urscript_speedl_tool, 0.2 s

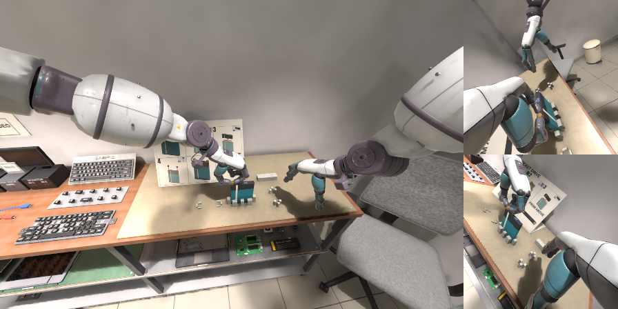R 258 446 368, 0 100 0, -48 0 88, 119, tips 21 -14 152, 30 130 154, 6 130 154. L 2 457 414, 0 100 0, -98 0 -22, 0, tips 24 -42 132, 27 -72 134, 9 -54 91. Camera 588, 0 61 79, 100 0 0

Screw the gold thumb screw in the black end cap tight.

speedl(in_tool([0.000, 0.000, 0.000, 0.00, 0.00, 0.00]), a=5) # right
rq_move(0) # right
set_thumb([0.000, 0.000, 0.000]) # right
set_index([0.000, 0.000, 0.000]) # right
set_middle([0.000, 0.000, 0.000]) # right
speedl(in_tool([0.004, -0.001, 0.000, 0.00, 0.00, 0.17]), a=5) # left
rq_move(255) # left
set_thumb([0.000, -0.011, -0.004]) # left
set_index([0.001, 0.015, -0.007]) # left
set_middle([0.000, -0.002, -0.012]) # left
